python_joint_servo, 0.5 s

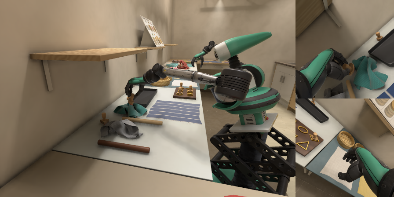R joints 112 69 -53 87 97 -91 -12, 578 -367 193, 1 0 -100, 84 54 1, 47, tips 15 16 125, 21 78 125, 4 78 125, -12 78 122, -28 80 109. L joints 77 125 -48 125 79 -39 41, 494 494 129, 33 10 -94, -90 -28 -35, 13, tips 16 -34 124, 21 -63 125, 4 -62 125, -13 -57 121, -28 -60 109. Torso joints 79. Base. Camera -166 1050 406, 66 -67 -33, -71 -70 0
right.servo_j([1.958, 1.207, -0.919, 1.517, 1.699, -1.596, -0.217])
right.gripper.move(0.047)
right.move_thumb(0.015, 0.016, 0.125)
right.move_index(0.021, 0.078, 0.125)
right.move_middle(0.004, 0.078, 0.125)
right.move_ring(-0.012, 0.078, 0.122)
right.move_little(-0.028, 0.080, 0.109)
left.servo_j([1.345, 2.183, -0.833, 2.184, 1.387, -0.684, 0.710])
left.gripper.move(0.013)
left.move_thumb(0.016, -0.034, 0.124)
left.move_index(0.021, -0.063, 0.125)
left.move_middle(0.004, -0.062, 0.125)
left.move_ring(-0.013, -0.057, 0.121)
left.move_little(-0.028, -0.060, 0.109)
torso.move(0.079)
base.move(0.000, 0.000, 0.000)

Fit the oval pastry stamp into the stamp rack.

right.servo_j([1.956, 1.207, -0.920, 1.517, 1.699, -1.594, -0.218])
right.move_ring(-0.012, 0.079, 0.122)
right.move_little(-0.027, 0.079, 0.109)
left.servo_j([1.282, 1.913, -0.664, 2.248, 1.322, -0.767, 0.702])
left.gripper.move(0.000)
left.move_thumb(0.016, -0.041, 0.122)
left.move_index(0.021, -0.057, 0.123)
left.move_middle(0.004, -0.059, 0.124)
